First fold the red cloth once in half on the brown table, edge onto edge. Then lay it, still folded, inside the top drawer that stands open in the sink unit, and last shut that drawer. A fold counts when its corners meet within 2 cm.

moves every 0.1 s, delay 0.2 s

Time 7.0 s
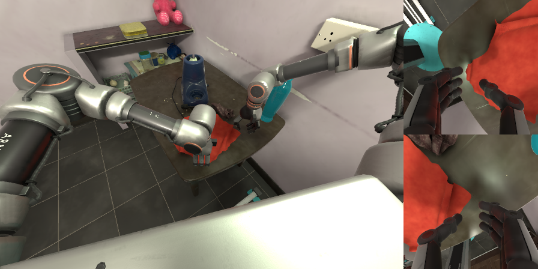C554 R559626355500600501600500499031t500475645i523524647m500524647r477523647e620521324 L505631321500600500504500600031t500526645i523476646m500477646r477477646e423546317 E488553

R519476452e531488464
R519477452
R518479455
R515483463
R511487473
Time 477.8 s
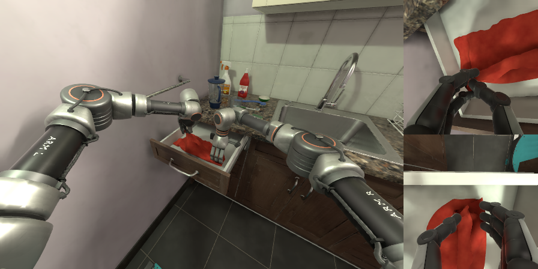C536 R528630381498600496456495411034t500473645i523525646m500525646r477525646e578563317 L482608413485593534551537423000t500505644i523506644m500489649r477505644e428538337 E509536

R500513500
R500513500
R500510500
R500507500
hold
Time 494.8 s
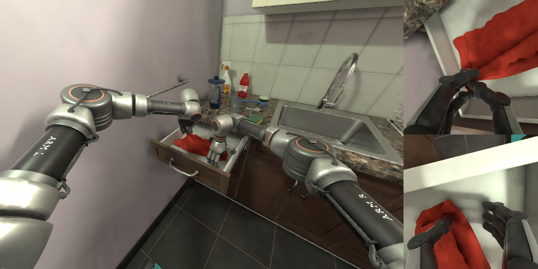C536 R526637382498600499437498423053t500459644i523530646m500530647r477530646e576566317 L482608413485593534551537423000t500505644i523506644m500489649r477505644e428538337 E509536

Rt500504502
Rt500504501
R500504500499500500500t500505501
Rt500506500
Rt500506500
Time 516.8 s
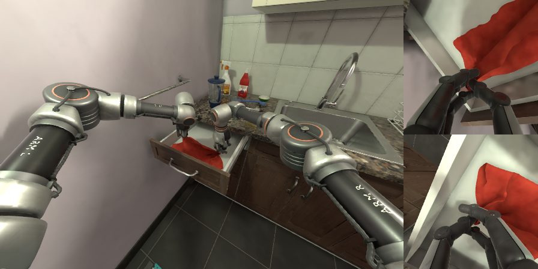C536 R534627392514599507402515484000t500502641i523488640m500514651r477488641e569556318 L477610407484593534524537410000t500504644i523506644m500489649r477505644e421536335 E509536

hold
hold
hold
hold
hold
R500502499 L501500501
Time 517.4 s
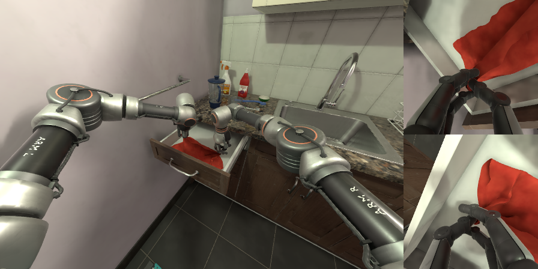C536 R534629392515599507403516483000t500502641i523488640m500514651r477488641e567557318 L478611407485593534522537410000t500504644i523506644m500489649r477505644e421537335 E509536

R499503498500500501500 L502501501
R499505497 L503502501
R499506497500500501500 L503502501500501501500
R499507497499500501500 L503502501
R500506497499500501500 L503503502500501500500
R500506497 L503504504
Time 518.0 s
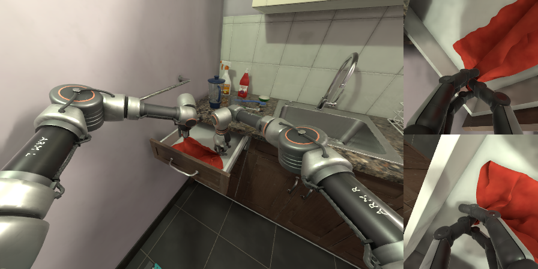C536 R534631391514599507403515483000t500502641i523488640m500514651r477488641e569558318 L479611408485593534521537410000t500504644i523506644m500489649r477505644e422537336 E509536

R500506497500500501500 L504504506500502500500
R500506498499500501500 L504505508500503499500
R500505499499500501500 L504505509
L504507510500503499500
R500502500 L505508512500504500500
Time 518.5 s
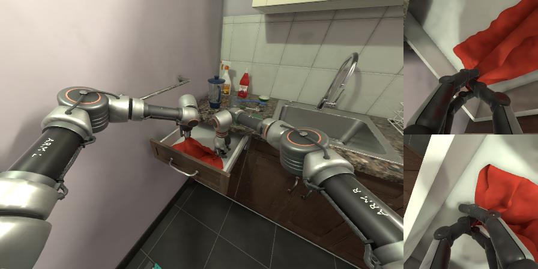C536 R534634390512599506402513482000t500502641i523488640m500514651r477488641e570560318 L481614410486593535519537409000t500504644i523506644m500489649r477505644e425540336 E509536

R500502500 L504510513499504500500
L504510514499504499500e513506503
L504511515499504499500e514509503
L505511515499505500500e514513502
L504512514499505499500e513512502
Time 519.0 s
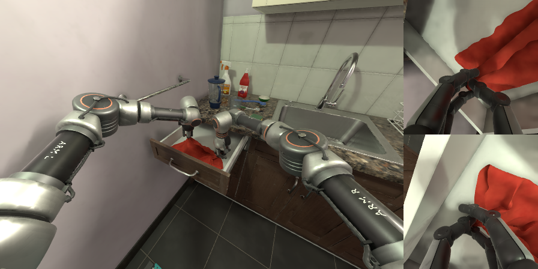C536 R534635390511599506402512482000t500502641i523488640m500514651r477488641e570561318 L483619418490594534513535407000t500504644i523506644m500489649r477505644e432545338 E509536

L504512513500505499500
L503511512500504499500
L504512510499504499500
L503511509499504499500
L503510508500504500500
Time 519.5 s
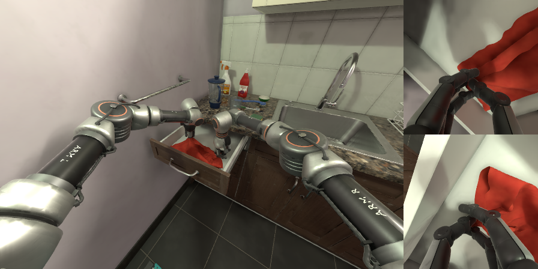C536 R534635390511599506402512482000t500502641i523488640m500514651r477488641e571560318 L486625424494594533506533406000t500504644i523506644m500489649r477505644e438550339 E509536

L502508507500503500500
L502507506500502499500
hold
L500501501500501500500
hold
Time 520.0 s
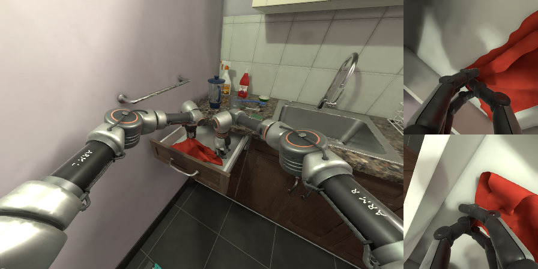C536 R534635390511599506402512482000t500502641i523488640m500514651r477488641e570560318 L487630429497595532500532405000t500504644i523506644m500489649r477505644e444556339 E509536

hold
R500501500499500500500
hold
L499500501
L499500502
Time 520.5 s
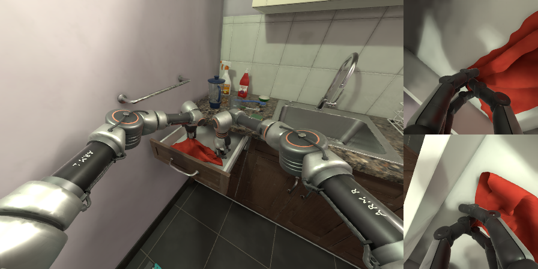C536 R534635390511599505402512482000t500502641i523488640m500514651r477488641e570561318 L487630429497595532499532405000t500504644i523506644m500489649r477505644e444556339 E509536

L500500501
hold
hold
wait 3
R501501500500498498500
R501501501499497496500t500510492i500505501m500478490r500504501
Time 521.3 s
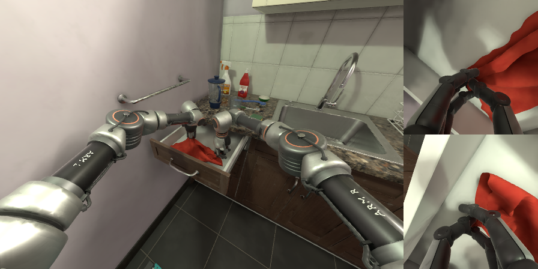C536 R533635390511599505402512482000t500502641i523488640m500514651r477488641e570561318 L487630429497595532499532405000t500504644i523506644m500489649r477505644e444557339 E509536

R501501501499498496500t500495499i500516504m500491494r500516504
Rt500481503i500526506m500504497r500526506
Rt500477504i500521504m500506496r500521504
Rt500476505i500517503r500517503
R500499500t500487502i500511501r500512501
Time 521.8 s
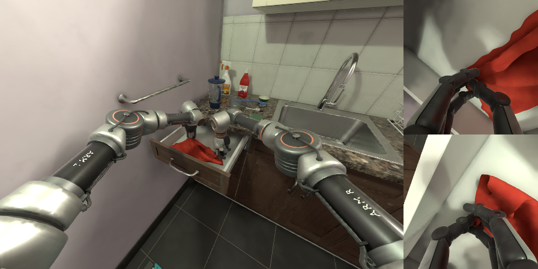C536 R534635390515599505403516479002t500494642i523505645m500514648r477504645e567561318 L487630429497595532499532405000t500504644i523506644m500489649r477505644e444557339 E509536

Rt500495501m500502500r500510501
Rr500508501
Rt500501500r500506501
hold
Rm500499500
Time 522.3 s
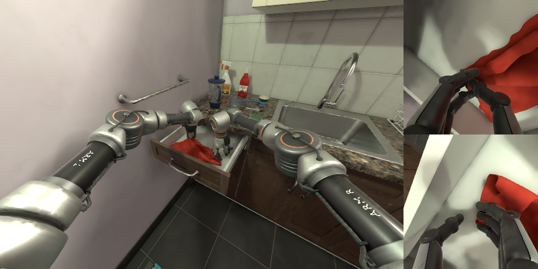C536 R534635390516599505403516479025t500478645i523519646m500520646r477520646e567561318 L487630429497595532499532405000t500504644i523506644m500489649r477505644e444557339 E509536

hold
hold
Rr500501500
Rm500499500
R500502500r500501501
Rr500501501
Rm500499500r500500501
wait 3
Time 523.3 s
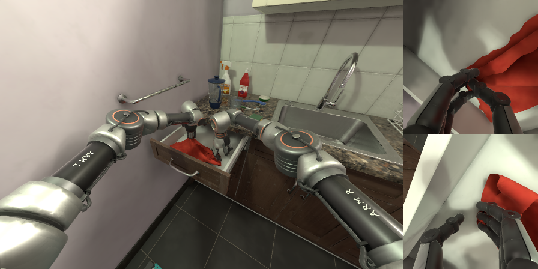C536 R534635390515599505403516479023t500478645i523519646m500519647r477520647e567561318 L487630429497595532499532405000t500504644i523506644m500489649r477505644e444557339 E509536

R497499499t500495500i500506501m500506500r500507501
R494497499t500491500i500510500m500510500r500513500
R491494498m500509500r500514500
R489491498r500512500
R488489498500499502500r500504500
R490487498499499503500r500498500
R493486499499500503500r500496500
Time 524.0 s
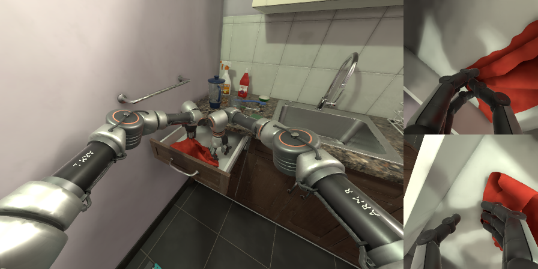C536 R530632389515599505403516479041t500470645i523528646m500529647r477533647e565559318 L487630429497595532499532405000t500504644i523506644m500489649r477505644e444557339 E509536

R495487499499500503500
R497491499
R499495500
R500498500r500499500
R500499500
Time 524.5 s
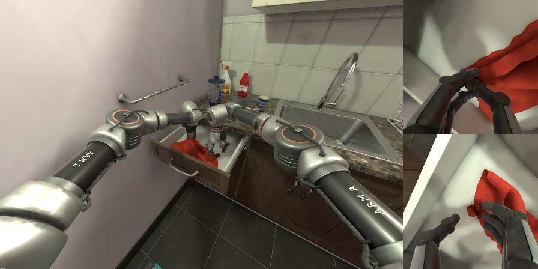C536 R527626388511599504403511478042t500470645i523529646m500529647r477530647e566556318 L487630429497595532499532405000t500504644i523506644m500489649r477505644e444557339 E509536

hold
hold
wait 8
R497500496500502504500
R493501491499504509500
R491501488498506512500
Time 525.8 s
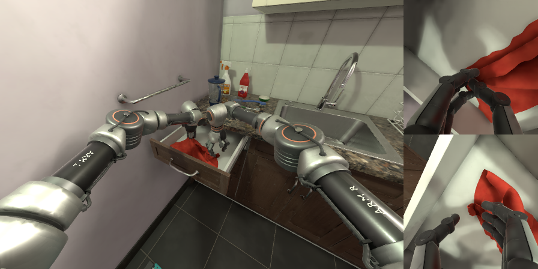C536 R526625388510599504403511479042t500470645i523529646m500529647r477529647e566556318 L487630429497595532499532405000t500504644i523506644m500489649r477505644e444557339 E509536

R489502487497508514500
R489504486497509516500
R490507486497508516500
R492509488498508514500
R493511490499507512500
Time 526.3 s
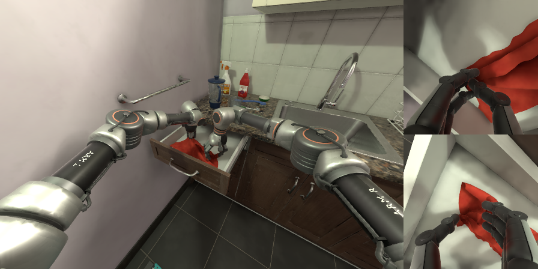C536 R520627381483599500402483494042t500469645i523529646m500529647r477529647e582560317 L487630429497595532499532405000t500504644i523506644m500489649r477505644e444557339 E509536

R495511493499505509500
R498510496500503506500
R499510499
R499509499
R500507500
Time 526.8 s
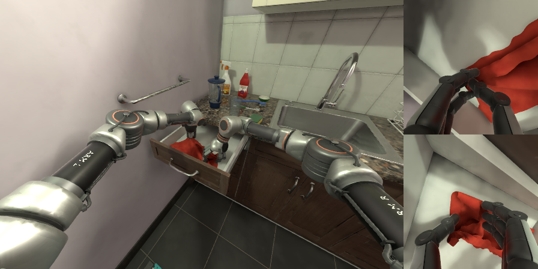C536 R517633377470595501405470502042t500469645i523529646m500529647r477529647e589566315 L487630429497595532499532405000t500504644i523506644m500489649r477505644e444557339 E509536

R500505500
hold
hold
R500503500499500501500
Rt500498500
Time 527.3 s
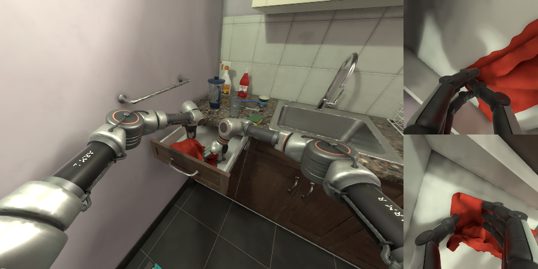C536 R517634377470595501405470502041t500471645i523529646m500529647r477529647e589567315 L487630429497595532499532405000t500504644i523506644m500489649r477505644e444557339 E509536

hold
R499503500500500500500
Rt500497501
hold
R500503500
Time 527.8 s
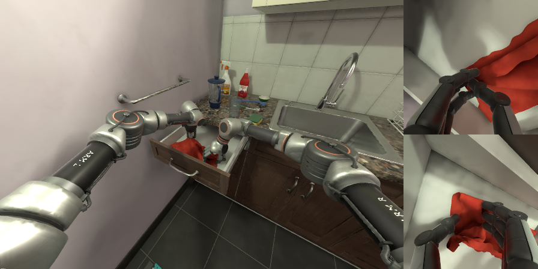C536 R517634377469595501405469502041t500470644i523529646m500529647r477529647e589567315 L487630429497595532499532405000t500504644i523506644m500489649r477505644e444557339 E509536

R501503499t500497501 L499501502
L499502503
R501503499 L499503503
R502503498t500496501 L498503504
R502503497 L497503504
R502503498 L497503505
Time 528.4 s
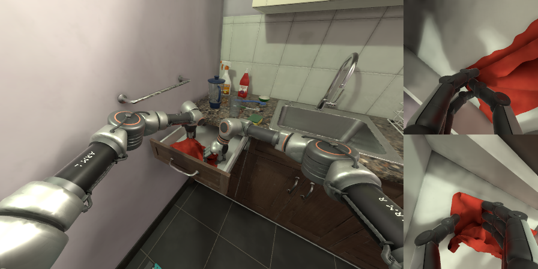C536 R517634377469595501405469502041t500471644i523529646m500529647r477529647e590567315 L486631430497595532499532405000t500504644i523506644m500489649r477505644e446558339 E509536

R503503498 L498503505
R503503498t500495502 L497503505
R503503498 L497503504
R502503498t500494502 L498503504
R502503498e503497499 L499502504
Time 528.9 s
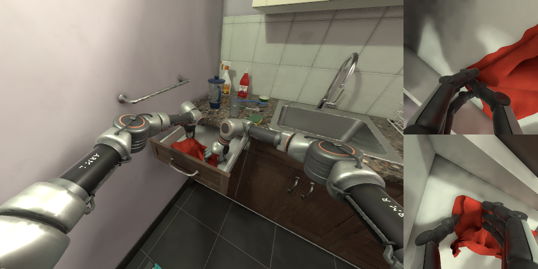C536 R518634376469595501405469502040t500471645i523529646m500529647r477529647e591567315 L485632432497595532499532405000t500504644i523506644m500489649r477505644e449560339 E509536

R502503498t500493501 L499502503
L499501502
Rt500493501
Rt500493501
Rt500492501
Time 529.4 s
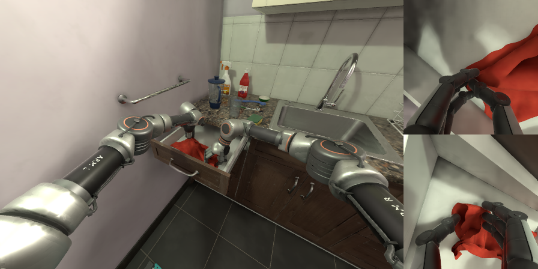C536 R519634376469595501405469502041t500471645i523529646m500529647r477529647e592566315 L484633434497595532499532405000t500504644i523506644m500489649r477505644e451562338 E509536

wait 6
L500501502499501501500
R502503501t500492501 L500502503499503501500
R502504503 L501503504499504501500
R502504503 L500503505499505501500
R502504503t500493501 L501502504500504501500
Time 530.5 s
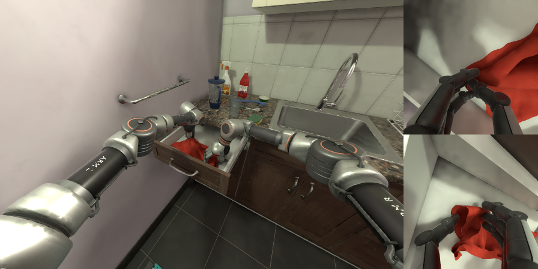C536 R519634376469595501405469502042t500469645i523529646m500529647r477529647e592566315 L484633435497595531496531405000t500504644i523506644m500489649r477505644e456564338 E509536

R502504503 L500502501500502501500
R501504503
hold
R501504501t500494501
hold
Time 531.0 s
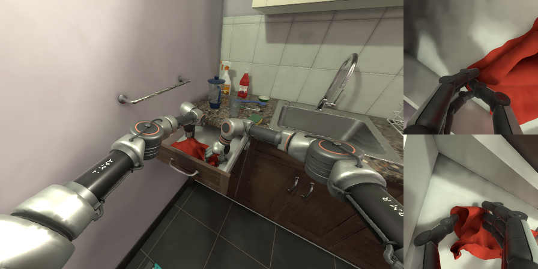C536 R519634377469595501405469502043t500468645i523529646m500529647r477529647e591566315 L484634435498595531491530405000t500504644i523506644m500489649r477505644e459565337 E509536

Rt500495501
hold
L500502501
hold
Rt500496502
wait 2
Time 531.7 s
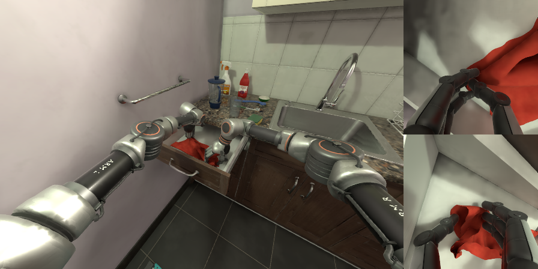C536 R519634377469595501405469502043t500469645i523529646m500529647r477529647e591566315 L484634435497595531492530405000t500504644i523506644m500489649r477505644e460565337 E509536

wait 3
Rt500496501
hold
Rt500496500 L500501502501501500500
L500502503502502500500
L499503503504503500500e476500505
L500504503505503500500
L500504503504502500500
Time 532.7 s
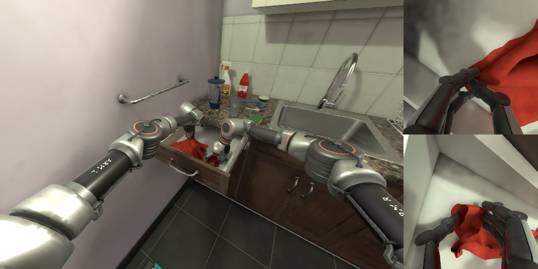C536 R520634377470595501405470502042t500469645i523529646m500529647r477529647e591566315 L484634436498594533490532406000t500504644i523506644m500489649r477505644e454565338 E509536

L501505502502502500500
L501505502501501500500
Rt500497501
L500502501
hold
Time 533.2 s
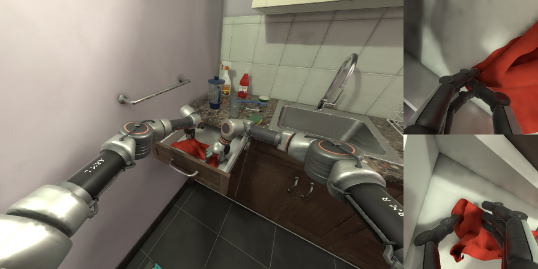C536 R519635377469595501405469502042t500469645i523529646m500529647r477529647e591566315 L484636437499593538486537408000t500504644i523506644m500489649r477505644e450566338 E509536

hold
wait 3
R500500500500500499500
R499496500500500497500 L500502501
R499491501500500495500
R500487502500500493500t500501500 L500503500
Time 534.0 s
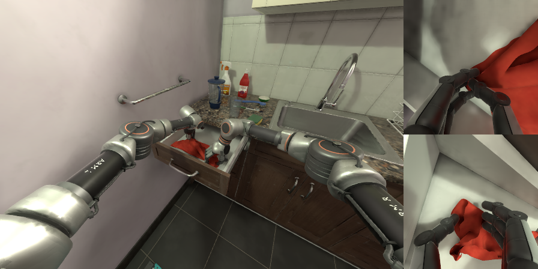C536 R519634377472596501404472502044t500467645i523529646m500529647r477529647e590565315 L484637437499593538487537408000t500504644i523506644m500489649r477505644e451566338 E509536

R503487508500500491500t500502500
R506488513499500489500
R508489517499500488500
R509490519500500488500 L500503500
R508492517500500490500
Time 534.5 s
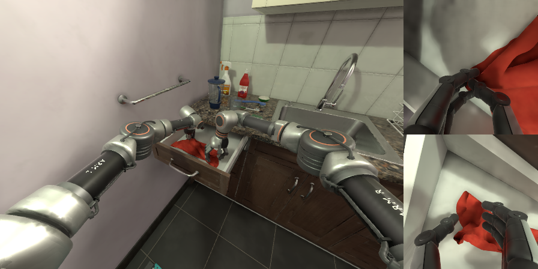C536 R522627382489599500401489502043t500468645i523529646m500529647r477529647e580558317 L484637437499593538487537408000t500504643i523506644m500489649r477505644e451567338 E509536

R506493513500500493500
R503497508500500496500
hold
hold
hold
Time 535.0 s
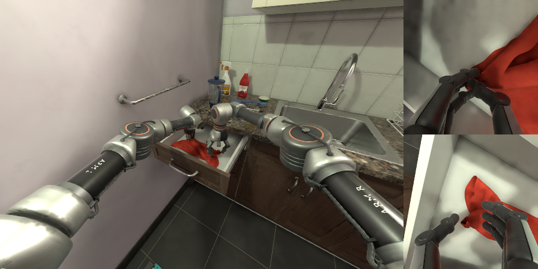C536 R525625387499600500400499502043t500468645i523529646m500529647r477529647e570557318 L484637437499593538487537408000t500504643i523506644m500489649r477505644e451567338 E509536

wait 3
R500501501
hold
R500501501
hold
hold
R501502505500502500500t500506500i500496501m500495500r500494500
R503504509500505500500
R504506512500507501500t500506500i500495500m500495500r500494500
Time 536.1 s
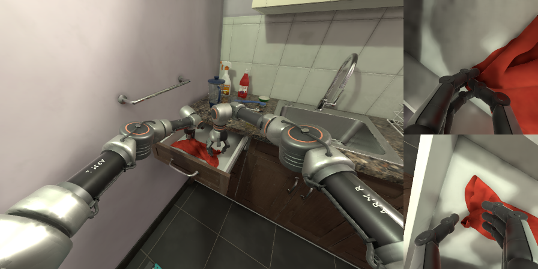C536 R525625388499600500400499504042t500469646i523529646m500528647r477528647e569557318 L484637437499593538487537408000t500504643i523506644m500489649r477505644e451567338 E509536

R504508514500507501500t500502499i500499499m500499499r500499499
R504510512501506501500t500508498i500496499m500496499r500496499
R503511510501505501500t500502500m500498500r500499500
R502512507t500505499m500498500r500497500
R501513504500501500500t500509497i500495499m500496499r500495499
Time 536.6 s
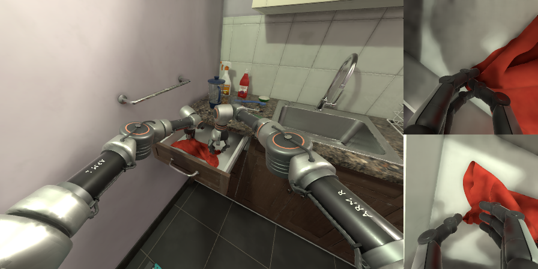C536 R528629394497600500401497515028t500477644i523523646m500523646r477522646e559563317 L484637437499593538487537408000t500504643i523506644m500489649r477505644e451567338 E509536

R501511502t500499500i500500501m500499500r500500501
R501508502m500500501r500501501e494509497
R500504502r500503501
hold
hold
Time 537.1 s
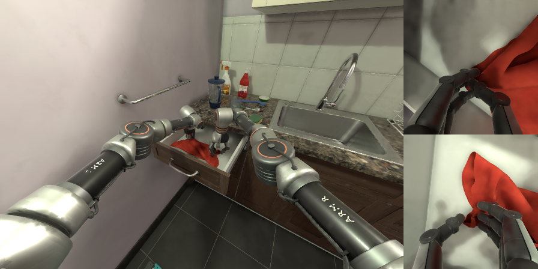C536 R528633395497600500401497516025t500478644i523522647m500521646r477521647e553567316 L484636437499593538487537408000t500504643i523506644m500489649r477505644e451566338 E509536

hold
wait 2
R500502502502500498500t500502500i500496499m500496499r500496499
R500501504504500497500t500504500i500494499m500494499r500494499
R500500504504500498500m500494500
R500500503503500499500t500504500i500495500m500495500r500495500
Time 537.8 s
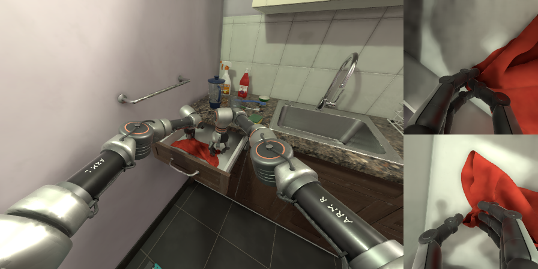C536 R528634396499600503401499516026t500477645i523521647m500520647r477521647e556566316 L484636437499593538487537408000t500504643i523506644m500489649r477505644e451566338 E509536

Rt500504500i500496500m500496500r500496500
Rt500504500i500496500m500495500r500496500
R500500500500500500500t500504500i500495500m500495500r500495500
Rt500504500m500495500
Rt500504500i500496500m500495500r500496500
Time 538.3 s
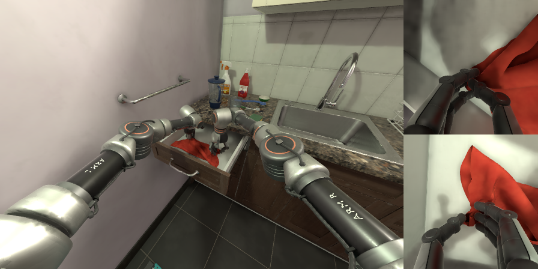C536 R528633397501600506401500516013t500483645i523514646m500513647r477514646e559564317 L484636437499593538487537408000t500504643i523506644m500489649r477505644e451566338 E509536

Rt500504500i500495500m500495500r500495500
Rt500504500m500495500
Rt500504500i500495500m500495500r500495500
Rt500504500i500495500m500495500r500495500
Rt500504500i500495500m500494500r500495500
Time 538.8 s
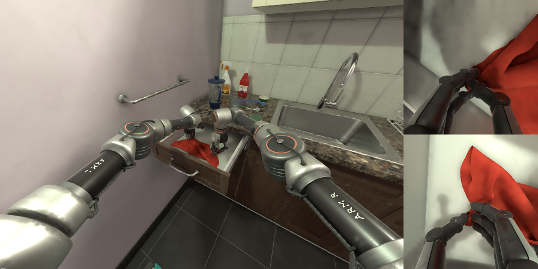C536 R528633397501600506401500516001t500488645i523508647m500506647r477508647e559564317 L484636437499593538487537408000t500504643i523506644m500489649r477505644e451566338 E509536

Rt500505500i500495500r500495500
Rt500506500i500495500r500496500
Rt500505498i500499499m500494497r500499499
Rt500510496i500497498m500491496r500496498
Rt500514493i500495497m500489495r500494497
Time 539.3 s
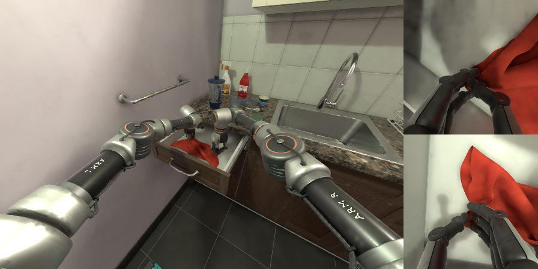C536 R528633397501600506401500516000t500489647i523501647m500506649r477502647e559564317 L484636437499593538487537408000t500504643i523506644m500489649r477505644e451566338 E509536

Rm500488495
Ri500496499
Rt500513494
R500500499
R499498497
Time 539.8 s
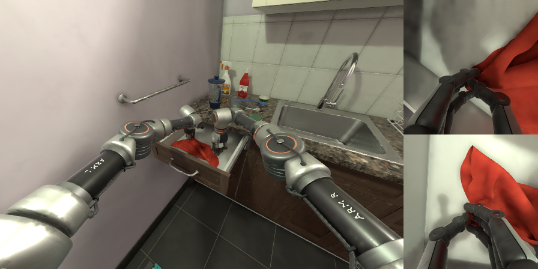C536 R528633397501600506401500516000t500490646i523496644m500507649r477496644e559564317 L484636437499593538487537408000t500504643i523506644m500489649r477505644e451566338 E509536

R499497496
R500498495
R500498494
R500499493
R500500493498500501500
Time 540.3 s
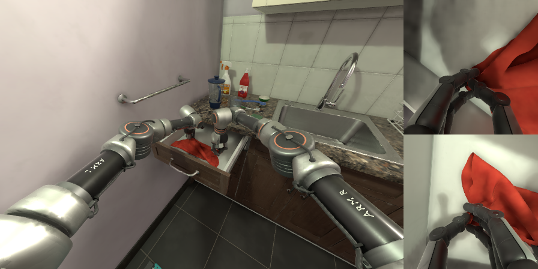C536 R527632394501600507401500516000t500490645i523496644m500507649r477496644e565560318 L484636437499593538487537408000t500504643i523506644m500489649r477505644e451566338 E509536

R500501493
R501502494498500501500
R501501495
R500501496
R500501497499500500500
